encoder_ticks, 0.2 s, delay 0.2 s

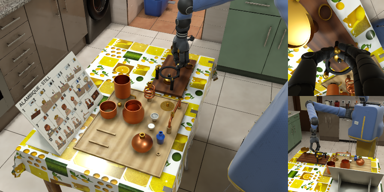R joints 113 42 -119 107 -73 12 -10, 751 -273 111, 0 0 -100, -95 31 0, 9, tips 0 -16 177, 15 15 178, -15 15 178. Torso joints 579. Base. Camera -27 792 1046, 52 -53 -67, -71 -71 0
3333,2528,695,3261,1219,2184,1938,9,0,-16,177,15,15,178,-15,15,178,579,0,0,2048

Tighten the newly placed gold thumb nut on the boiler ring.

3338,2530,687,3264,1226,2187,2319,0,0,-3,172,15,7,175,-15,8,175,579,0,0,2048
